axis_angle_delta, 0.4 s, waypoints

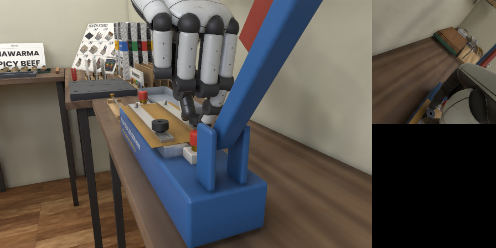R 570 -165 103, -1 0 -100, 21 -98 0, 5, tips 22 47 176, 23 86 178, 9 62 97, -14 57 86, -30 56 78. Base. Camera 411 -507 205, 37 88 -31, 92 -39 0

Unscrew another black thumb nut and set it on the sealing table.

position: -0.1 0.0 0.0; rotation: 0.01 -0.02 1.00 36.4; gripper: 0.0; thumb: 0.0 0.8 -0.2; index: 0.1 -0.9 -0.3; middle: 0.0 0.0 -0.6; ring: -0.1 0.2 -0.6; little: 0.0 0.2 -0.5
base: 0.0 0.0 0.0
